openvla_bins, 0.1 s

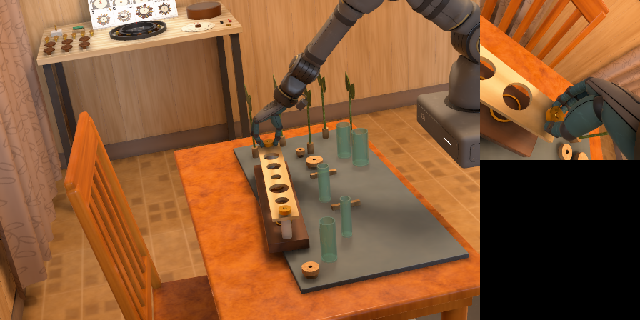R 74 -47 1771, 11 89 43, -99 5 13, 21, tips 13 22 104, 18 56 105, 3 55 106. Base. Camera 845, -11 -89 -43

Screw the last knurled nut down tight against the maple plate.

128 128 128 130 143 134 19 128 128 128 128 128 128 128 128 128 128 128 128
